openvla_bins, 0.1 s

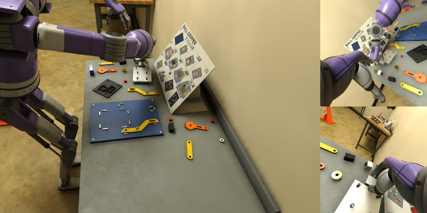R -100 -246 1215, -10 71 70, -4 -71 71, 24, tips 15 28 124, 24 67 126, 6 67 125, -10 42 56. L -233 -437 1144, -10 71 70, -92 -34 21, 96, tips 15 12 123, 21 -106 124, 4 -106 125, -13 -107 122. Base. Camera 1575, 10 -71 -70

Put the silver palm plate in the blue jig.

127 127 121 127 125 126 25 128 128 128 128 128 128 128 128 128 128 128 128 128 128 128 128 128 128 255 128 128 128 128 128 128 128 128 128 128 128 128 128 128 128
